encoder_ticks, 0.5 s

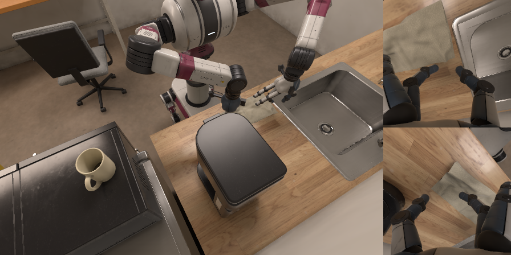R joints 123 24 58 103 -67 -67 -66, 507 -94 986, 0 0 -100, -69 73 0, 61, tips 0 -47 145, 23 101 131, 0 32 147, -23 99 133. L joints 129 23 48 93 123 65 115, 557 142 1005, -1 0 -100, 43 90 -1, 34, tips 0 26 145, 23 -103 129, 0 -25 147, -23 -103 129. Torso joints 211. Camera 886 -437 1723, -47 20 -86, 46 88 -5
3448,2321,2712,3219,1280,1284,1294,61,0,-47,145,23,101,131,0,32,147,-23,99,133,3514,2309,2592,3108,3451,2789,3361,34,0,26,145,23,-103,129,0,-25,147,-23,-103,129,211

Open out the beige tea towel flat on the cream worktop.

3428,2316,2698,3206,1270,1306,1347,36,0,-27,145,23,103,130,0,25,147,-23,102,129,3483,2280,2562,3101,3445,2729,3565,34,0,26,145,23,-103,129,0,-25,147,-23,-103,129,211
